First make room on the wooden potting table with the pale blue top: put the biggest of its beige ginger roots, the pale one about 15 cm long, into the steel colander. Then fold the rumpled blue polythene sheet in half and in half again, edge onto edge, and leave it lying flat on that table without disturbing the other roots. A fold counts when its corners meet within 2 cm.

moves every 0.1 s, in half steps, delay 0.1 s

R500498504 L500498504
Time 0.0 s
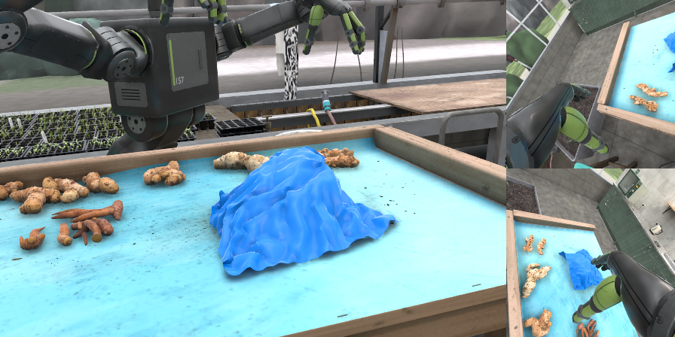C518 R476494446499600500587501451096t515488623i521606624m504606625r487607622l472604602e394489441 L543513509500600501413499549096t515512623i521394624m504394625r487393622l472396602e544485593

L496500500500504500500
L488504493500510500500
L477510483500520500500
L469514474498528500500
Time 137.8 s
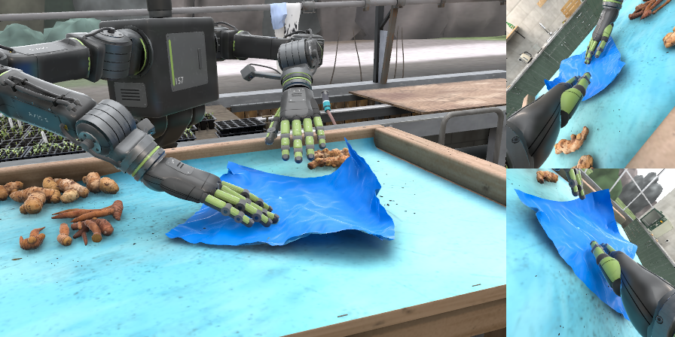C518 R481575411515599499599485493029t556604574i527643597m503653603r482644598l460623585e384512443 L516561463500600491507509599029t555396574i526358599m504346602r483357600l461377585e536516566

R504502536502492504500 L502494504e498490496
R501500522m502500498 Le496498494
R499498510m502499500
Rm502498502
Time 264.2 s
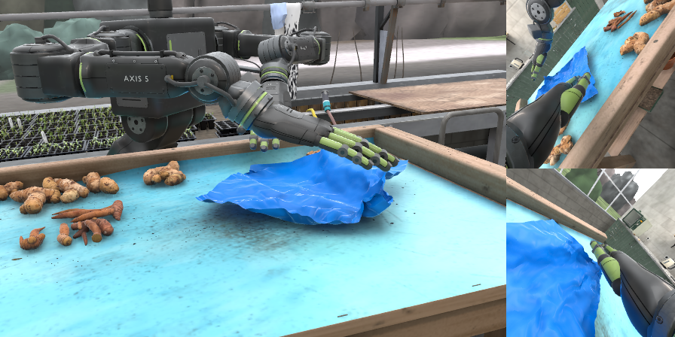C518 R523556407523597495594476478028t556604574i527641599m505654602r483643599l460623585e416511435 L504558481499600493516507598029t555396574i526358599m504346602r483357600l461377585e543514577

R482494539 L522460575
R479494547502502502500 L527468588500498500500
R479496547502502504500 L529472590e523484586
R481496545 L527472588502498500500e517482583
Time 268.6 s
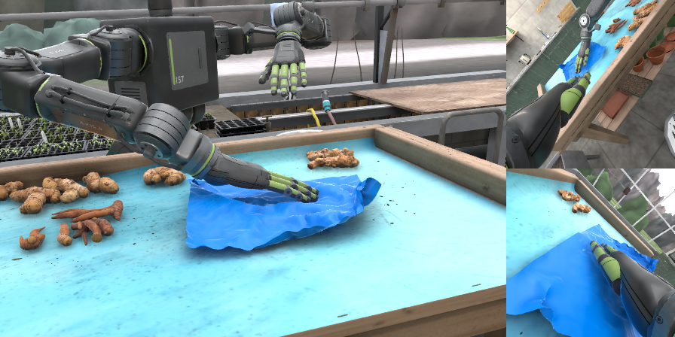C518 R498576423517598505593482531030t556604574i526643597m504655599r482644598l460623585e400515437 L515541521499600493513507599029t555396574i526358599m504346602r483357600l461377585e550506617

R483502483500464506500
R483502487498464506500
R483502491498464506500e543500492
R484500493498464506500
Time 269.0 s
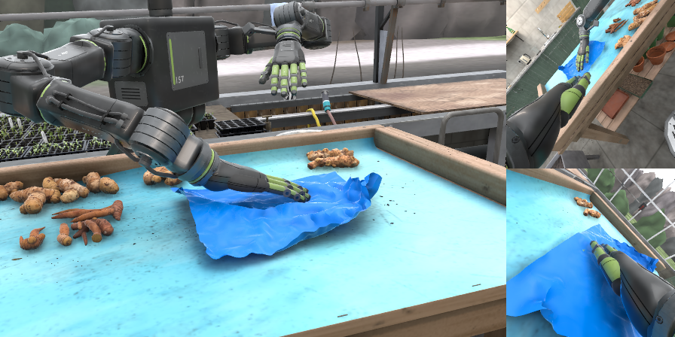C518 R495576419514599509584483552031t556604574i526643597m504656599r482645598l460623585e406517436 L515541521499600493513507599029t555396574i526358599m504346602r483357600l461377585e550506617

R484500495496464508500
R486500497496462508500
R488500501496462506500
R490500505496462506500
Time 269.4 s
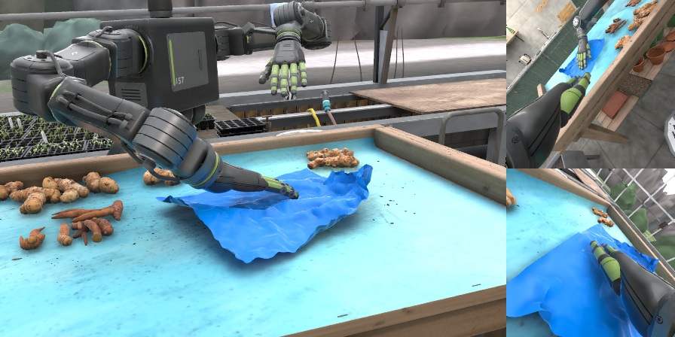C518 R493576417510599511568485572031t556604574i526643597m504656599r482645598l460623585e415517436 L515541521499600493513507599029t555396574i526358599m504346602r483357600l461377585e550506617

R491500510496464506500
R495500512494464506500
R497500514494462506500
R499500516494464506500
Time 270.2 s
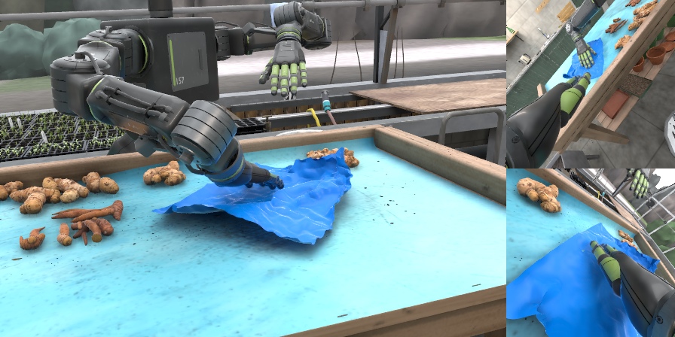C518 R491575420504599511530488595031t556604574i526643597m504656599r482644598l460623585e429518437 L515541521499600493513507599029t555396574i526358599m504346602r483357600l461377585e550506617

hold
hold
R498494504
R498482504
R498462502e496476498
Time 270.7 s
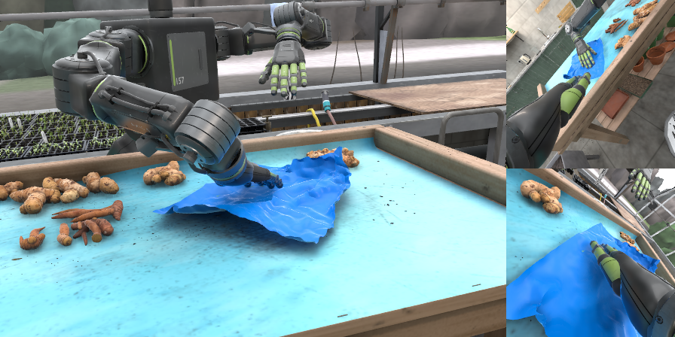C518 R491574420503599511529489595030t556604574i526643598m504656599r482644598l460623585e430518437 L515541521499600493513507599029t555396574i526358599m504346602r483357600l461377585e550506617

R500444502 L498500502
R504438500500506500500 L496502494500498498500
R510444497500516500500 L493504482
R515460487502524500500 L488510459502496500500
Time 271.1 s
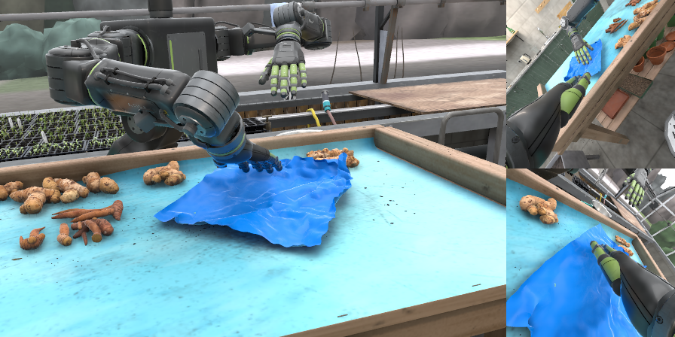C518 R491565420503600509530490595029t556604574i526641599m505654602r482643599l460623585e428513436 L515541520499600493513507599029t555396574i526358599m504346602r483357600l461377585e550506616

R517476483502530498500 L482516439502492500500
R519486485502532498500 L476520424502492500500
R519494491502532498500 L475520420502492500500e487496411
R518512505502530498500 L475522420502490500500
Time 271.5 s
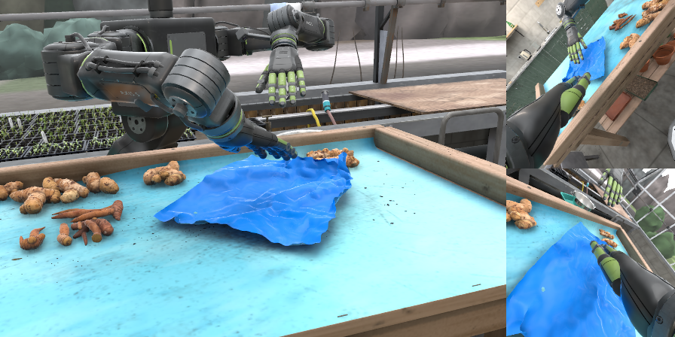C518 R495559416505599510549489587029t556604574i527641599m505654602r482643599l460623585e427512436 L512545507499600495508505600029t555396574i526358599m504346602r483357600l461377585e550507601

R517528517502524498500e476506499 L477522422500490498500
R513528519502518498500e482506499 L478526431500492498500
R509520515500512498500 L481534441
R504510508 L483542453498498500500
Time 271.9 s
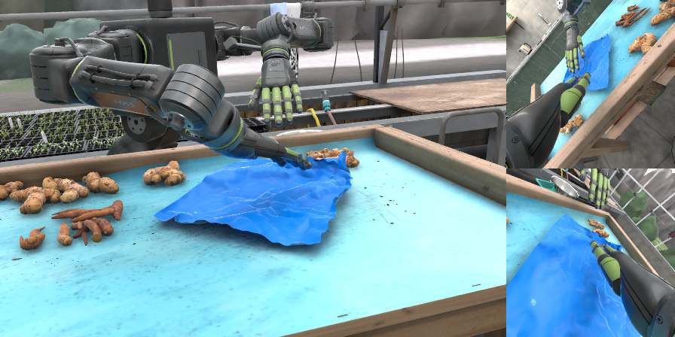C518 R499564418508599511564487576029t556604574i527641599m505654602r482643599l460623585e422513436 L507550490500600498502502600029t555396574i526358599m504346602r483357600l461377585e545507583

L484546461
L486548463
L488548467
L491540477
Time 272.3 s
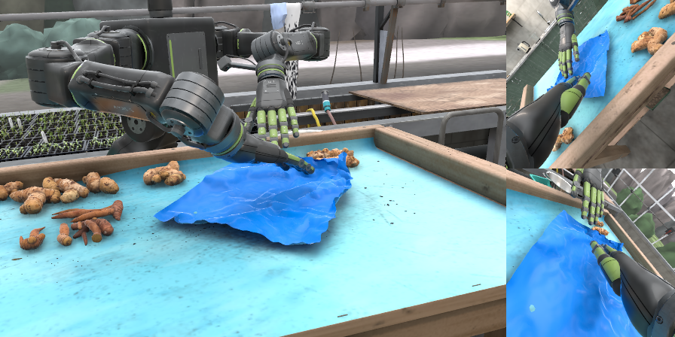C518 R500565419508599510566487574029t556604574i527641599m505654602r482643599l460623585e421514436 L504560480500600497501503600029t555396574i526358599m504346602r483357600l461377585e541513574

L495532490
L496530498
L498530502
L500524502
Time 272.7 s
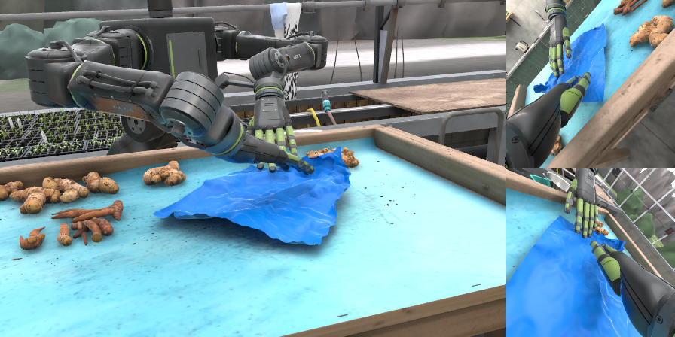C518 R500565419509599510565487574029t556604574i527641599m505654602r482643599l460623585e421514436 L503569476500600497501503600029t555396574i526358599m504346602r483357600l461377585e539518571

L500520502
L500512502
hold
hold
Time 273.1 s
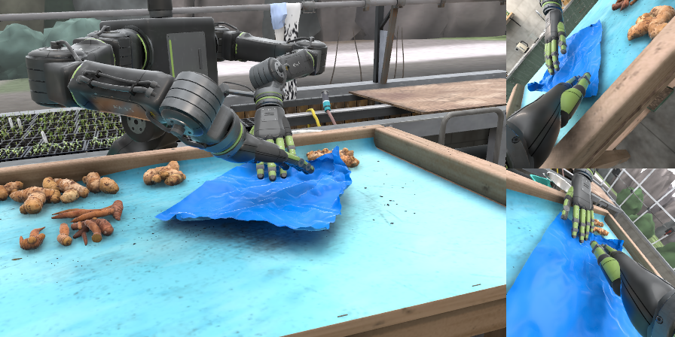C518 R500565419509599510565487574029t556604574i527641599m505654602r482643599l460623585e421514436 L503573476500600496501504600030t555396574i526358599m504345600r483357599l461377585e539521571

L500502504
hold
hold
R500504504
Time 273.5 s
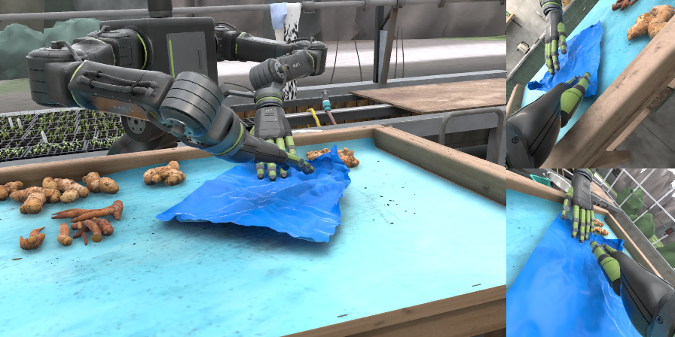C518 R500565419509599510565487574029t556604574i527641599m505654602r482643599l460623585e421514436 L503573476500600495501505600030t555396574i526358599m504345600r483357599l461377585e539521571

R500512504
R500520504502500498500
R502526504
R504528504500502498500
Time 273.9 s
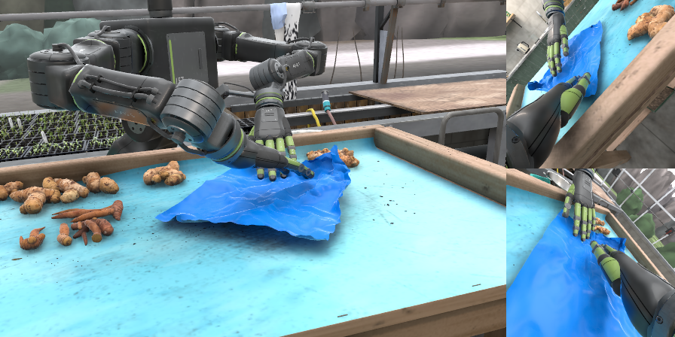C518 R500568419509599511565486574029t556604574i527641599m505654602r482643599l460623585e421515436 L503573476500600495501505600030t555396574i526358599m504344600r483357599l461377585e539521571

R508526504500506498500
R514518505502510498500
R522506505502516498500
R528500506500520498500
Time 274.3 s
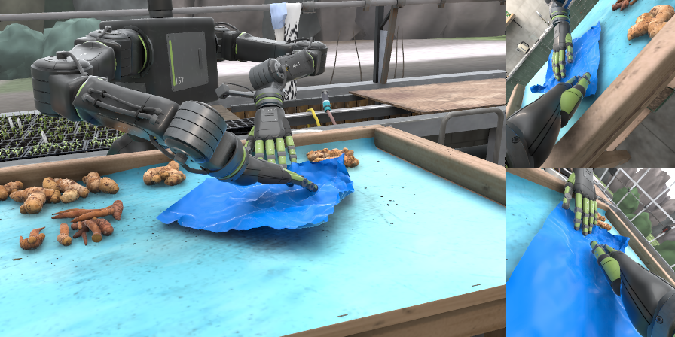C518 R502574420511599512568484572029t556604574i527641599m505654602r483643599l460623585e422518436 L503573476500600495501505600030t555396574i526358599m504344600r483357599l461377585e539521571

R528500508500520498500
R525500510500520498500
R525498512500522498500
R525498514500522498500r498500500
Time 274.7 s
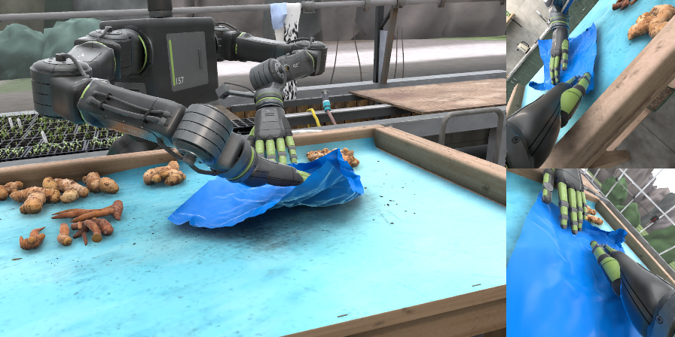C518 R508575421513598511577483561029t556604574i527641599m505654602r485643600l460623585e421518436 L503573476500600495501505600030t555396574i526358598m503344600r483357599l461377585e539521571

R525500516502522498500
R523500513502520498500e496494500
R517500511500516498500
R510496507
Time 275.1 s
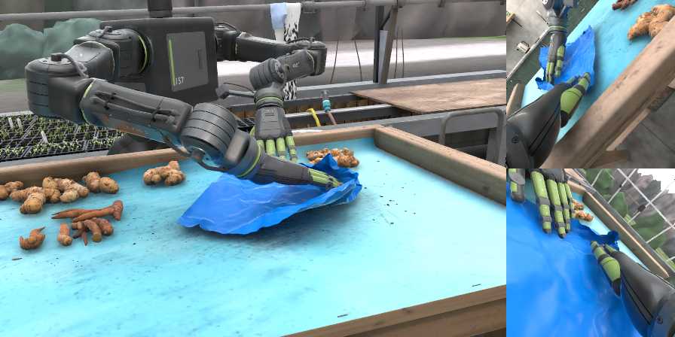C518 R513575423516598510586481548028t556604574i527641599m505653602r483643599l460623585e419518436 L503573476500600495501505600030t555396574i526358598m503344599r483357599l461377585e539521571

R504498504500504500500
hold
hold
hold
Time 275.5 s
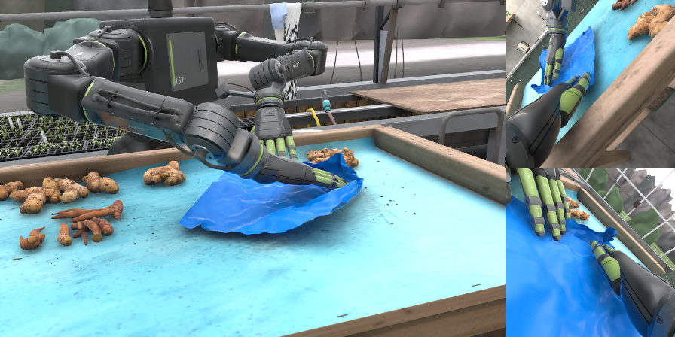C518 R515575424517598509588481544028t556604574i527641599m505653602r483643600l460623585e419517436 L503573476500600495501505600030t555396574i526358598m503344599r483357599l461377585e539521571

hold
hold
R504492504498496500500
R510488507498490500500
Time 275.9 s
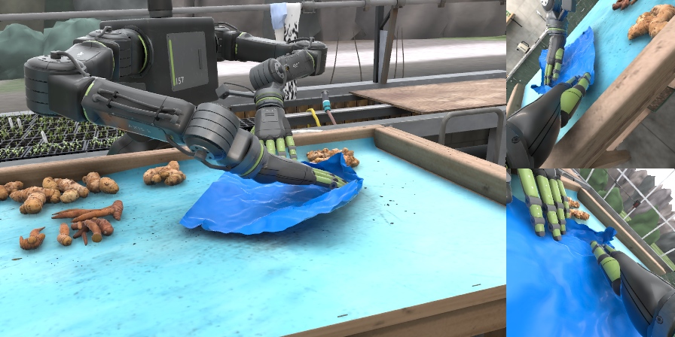C518 R515575424517598509588481544028t556604574i527641599m505653602r483643600l460623585e419517436 L503573476500600495501505600030t555396574i526358598m503344599r483357599l461377585e539521571

R517486509500488500500
R523488511500486500500
R525492512500486500500
R525496514500488500500
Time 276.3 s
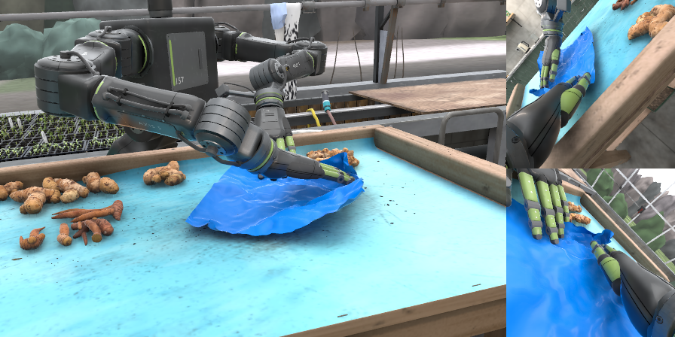C518 R518573425516598510584481551028t556604574i527641599m505653602r483643600l460623585e424517436 L503573476500600495501505600030t555396574i526358598m503344599r483357599l461377585e539521571

R525500514500488500500
R525504514500488500500
R521504511500490500500
R515504511500494500500
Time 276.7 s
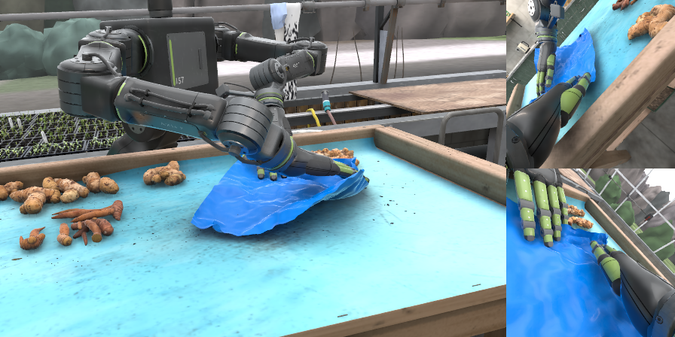C518 R524574428515598512578481559028t556604574i527641599m505653602r483643600l460623585e433519437 L503573476500600495501505600030t555396574i526358598m503344599r483357599l461377585e539521571

R508502506
R502500504
hold
hold
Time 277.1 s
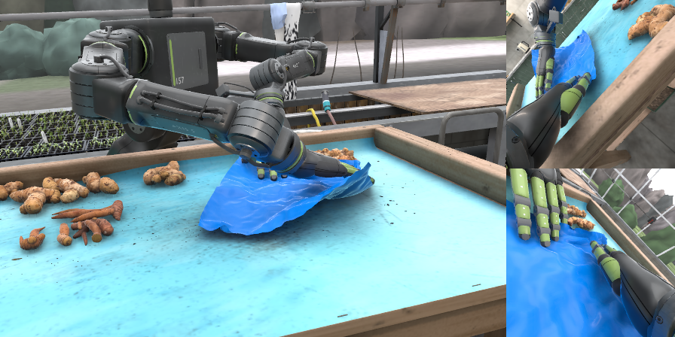C518 R526575429515598513577480561028t556604574i527641599m505654602r483643600l460623585e436520438 L503573476500600495501505600030t555396574i526358598m503344600r483357599l461377585e539521571

hold
hold
hold
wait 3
R498506504
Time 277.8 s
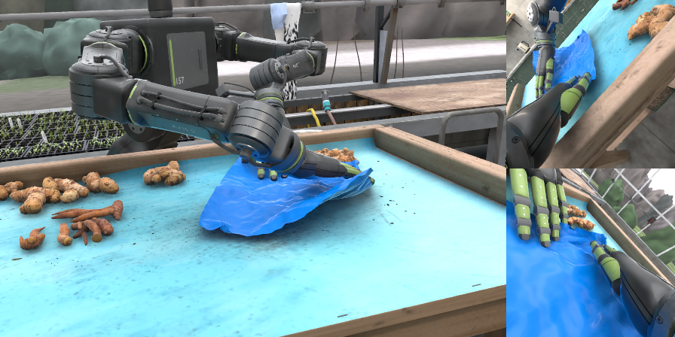C518 R526575429515598513577480561028t556604574i527641599m505654602r483643600l460623585e436520438 L503573476500600495501505600030t555396574i526358598m503344600r483357599l461377585e539521571

R496512502498502502500
R488510497500512502500
R481506491500522500500
R475504484498530502500e450488491
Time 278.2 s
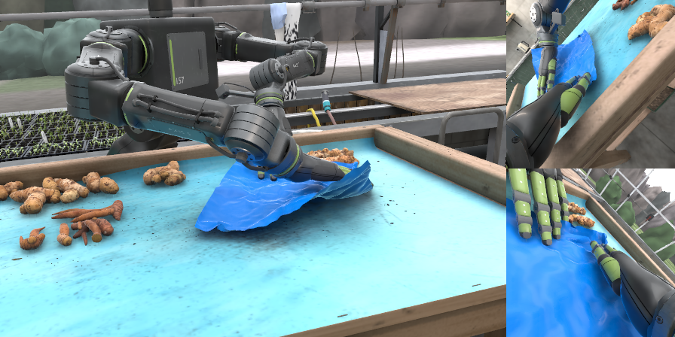C518 R524576429516598512580480557030t556604574i527643598m505655600r483644598l460623585e434520438 L503573476500600495501505600030t555396574i526358598m503344599r483357599l461377585e539521571

R473502484498532502500e446484493
R475502488500528502500e456490495
R482502493500520502500e470492498
R490502497500512502500
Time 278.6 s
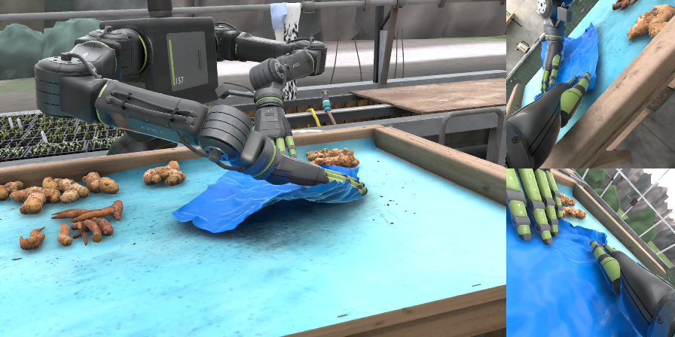C518 R520577425518598508590480539030t556604574i527643598m505655600r483644598l460623585e423518436 L503573476500600496501504600030t555396574i526358599m503344600r483357599l461377585e539521571

R496502500
hold
hold
hold
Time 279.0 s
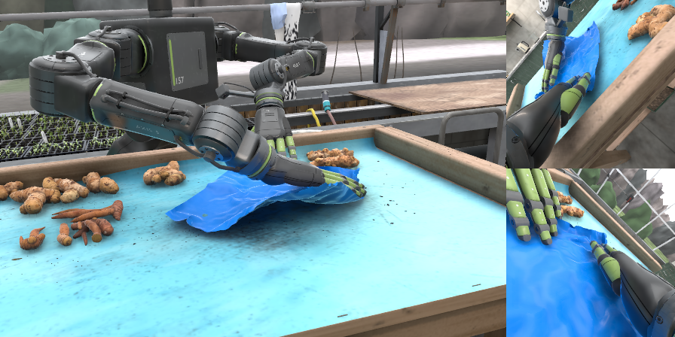C518 R519577425519598508591480537030t556604574i528643598m505655600r483644598l460623585e421517436 L503573476500600495501505600030t555396574i526358598m504344599r482356599l461377585e539521571

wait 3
R498490500
R498478498500498504500
R498462498498494502500
R496452500498490500500
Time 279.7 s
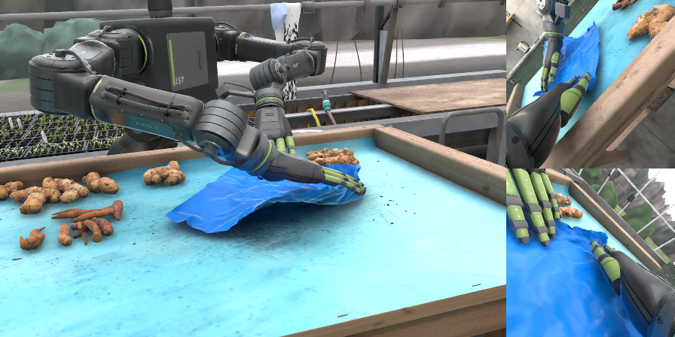C518 R519574424517598508591481538029t556604574i527642599m505654602r483643599l460623585e421517436 L503573476500600495501505600030t555396574i526358598m504344600r483356599l461377585e539521571

R494462508500482502500
R495480514500472502500
R497490518500466502500
R495496518500468502500
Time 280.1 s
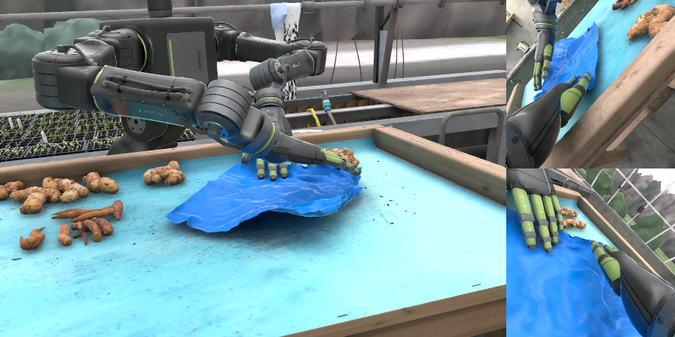C518 R518568426516598510583482552029t556604574i527641599m505654602r483643599l460623585e423515436 L503573476500600495501505600030t555396574i526358598m504344600r483356599l461377585e539521571

R495504516500476502500
R497514514498486502500
R499522510
R499526510
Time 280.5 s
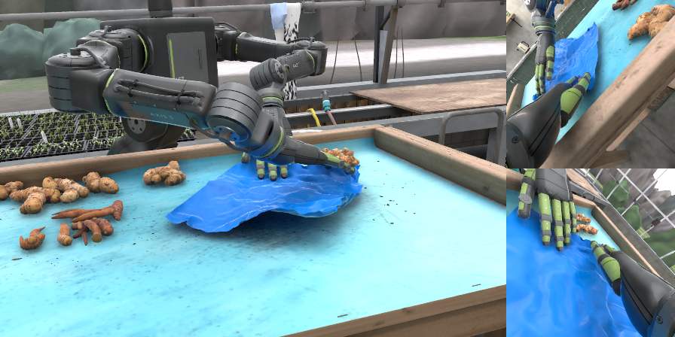C518 R517570428513599511575483564029t556604574i527641599m505654602r483643599l460623585e428516436 L503573476500600495501505600030t555396574i526358598m504344600r483356599l461377585e539521571

R502526508e504506502
R504520506
R512508503500502500500
R522496499500506500500
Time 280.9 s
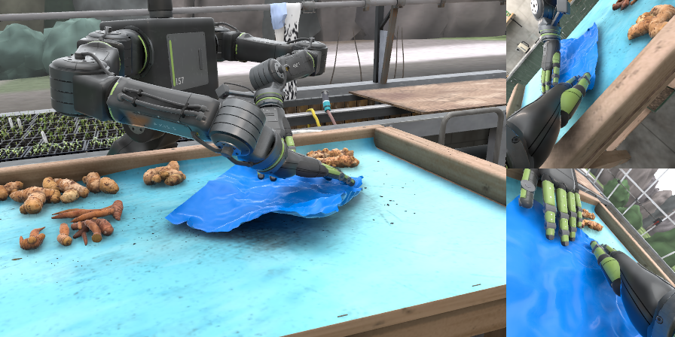C518 R518575429513599511575483564029t556604574i527642599m505654602r483643599l460623585e429518437 L503573476500600495501505600030t555396574i526358598m503344600r483356599l461377585e539521571

R528494496500508500500
R530496496500510500500
R530500498500510500500
R528500498500510500500
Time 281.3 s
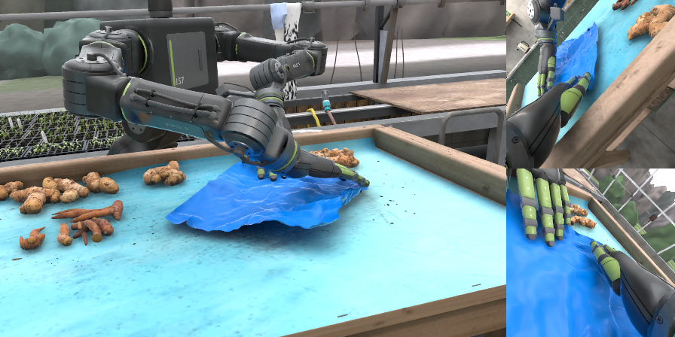C518 R524575428514598511578483560029t556604574i527641599m505654602r483643600l460623585e433519438 L503573476500600495501505600030t555396574i526358598m504344600r483356599l461377585e539521571

R520504497
R512508499498504500500
hold
hold
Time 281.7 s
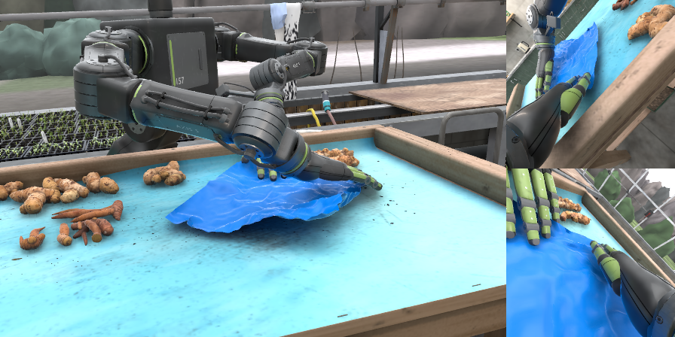C518 R528576427515598510581482556029t556604574i527642598m505654601r483643599l460623585e437520439 L503573476500600495501505600030t555396574i526358598m504344600r483356599l461377585e539521571

R500502502r499499501
Rr498498502
hold
Rr498498502
R498496502
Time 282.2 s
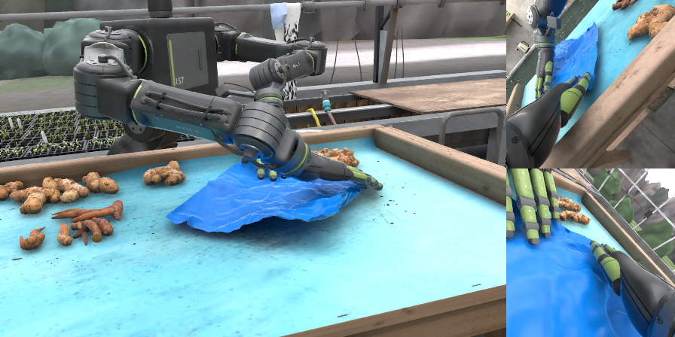C518 R528576427515598510581482556029t556604574i527642598m505654601r483643600l460623585e437520439 L503573476500600495501505600030t555396574i526358598m503344599r483356599l461377585e539521571

R498484502
R498466500r501500500
R498446500e496472498
R488438495500504500500e486468493
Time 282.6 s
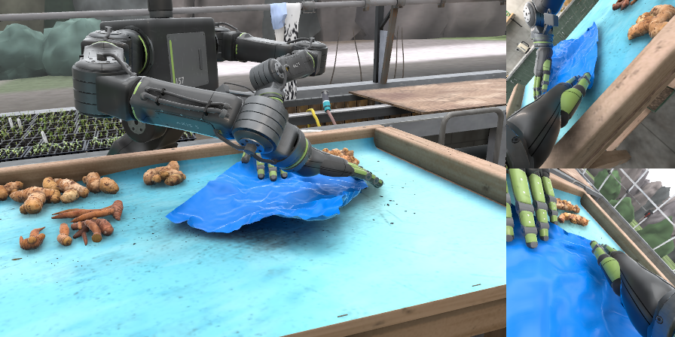C518 R528573427514598510581483556029t556604574i527641599m505654602r481642601l460623585e437518438 L503573476500600495501505600030t555396574i526358598m504344600r483356599l461377585e539521571

R475442486500510500500e473472490
R455454475500516500500e453480489
R440462462500522500500e434480490
R432472458500526500500
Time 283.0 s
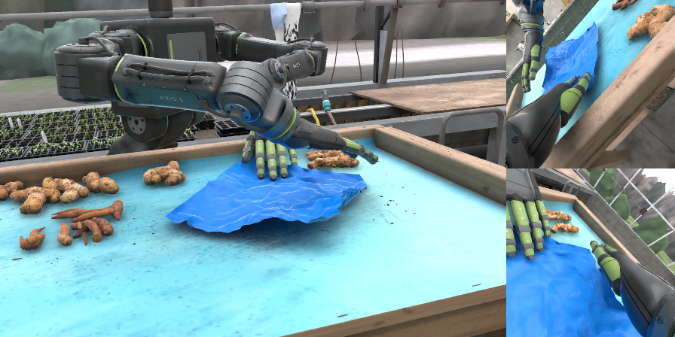C518 R523561423515599509584483551028t556604574i527641599m505654602r483642600l460623585e430512436 L503573476500600496501504600030t555396574i526358598m504344600r483356599l461377585e539521571

R434478460500526500500
R448480469500520500500
R465488480500514500500
R482492493
